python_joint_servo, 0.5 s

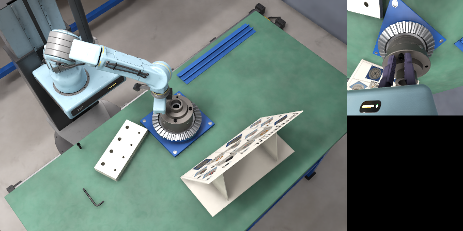R joints 17 35 54 104 -52 69 -14, 516 166 137, 0 0 -100, -71 71 0, 20. Torso joints 489. Base. Camera 1176 -290 1453, -39 30 -87, 66 75 -4
arm.servo_j([0.298, 0.608, 0.935, 1.807, -0.901, 1.196, -0.250])
arm.gripper.move(0.020)
torso.move(0.489)
base.move(0.000, 0.000, 0.000)

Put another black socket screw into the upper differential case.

arm.servo_j([0.352, 0.537, 0.943, 1.903, -0.838, 1.119, -0.135])
arm.gripper.move(0.014)
